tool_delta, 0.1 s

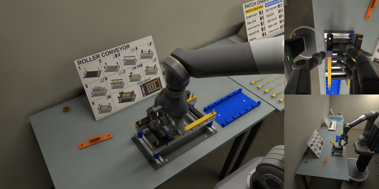R 86 653 538, -6 100 3, -52 -5 85, 35, tips 0 -30 176, 30 28 178, 0 28 178, -30 28 178. Base. Camera 1635, -1 67 74, 100 1 0

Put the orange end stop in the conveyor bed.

R503504491500500500501t500500500i500500500m500500500r500500500 B500500500
